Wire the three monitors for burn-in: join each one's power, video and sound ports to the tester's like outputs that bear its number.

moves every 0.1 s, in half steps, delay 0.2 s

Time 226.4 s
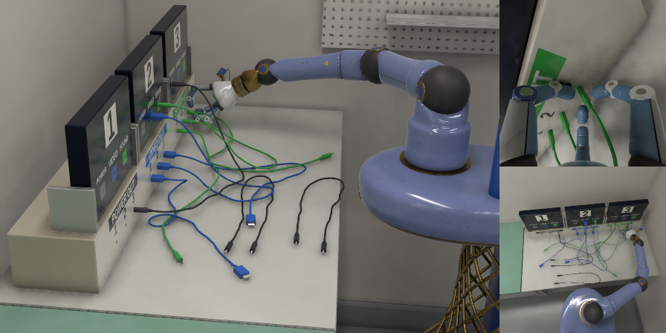C526 R462707772415552509552585496029t500479631i520512633m480512633e588658731

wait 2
R504488499t500499501i499500499m501499499
R514478499t500504499i494497497m506497497
R532470496t500509496i488493493m512493493
R548466494t500514492i483490488m517490488
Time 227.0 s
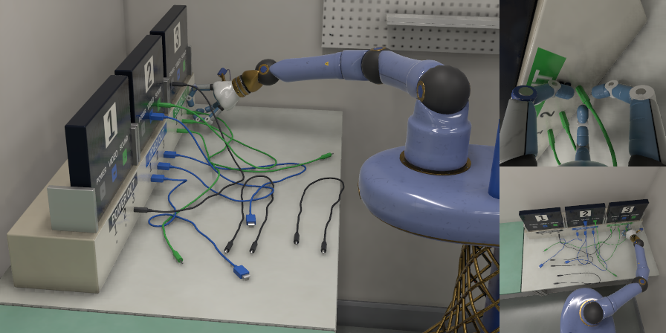C526 R463705771415552509552585496029t500477633i520511632m481511632e590656731

R564464492t500499502i503501503m497502503
R573466488
R579466487m490506507
R578466489
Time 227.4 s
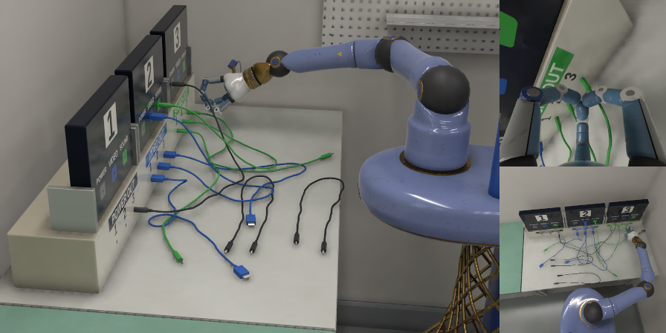C526 R472699770415552510552585496004t500488628i508504625m492504626e599649734

R566470492t500499500i501501501
R550476496
R528488497
hold
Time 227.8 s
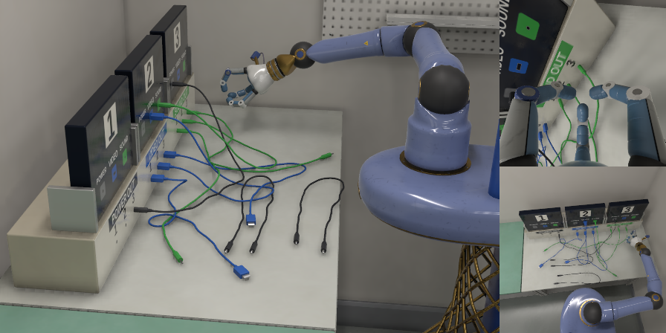C526 R488692768415552510552585496023t500481633i517510633m483510632e616641734

R500500500
hold
B501501500
B507507500
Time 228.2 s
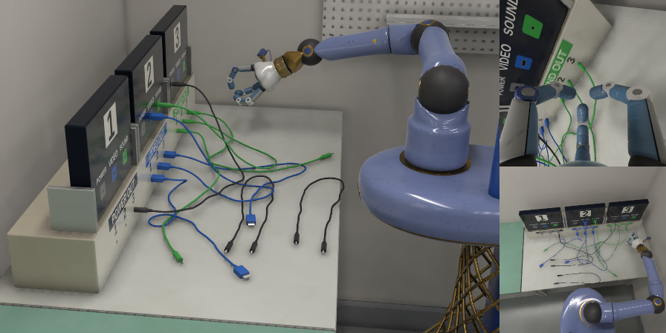C526 R492691768415552509552585495024t500480632i517510633m483510632e619641733

B516516500
R497500497500500500500 B523523500
B523523501
B515515501
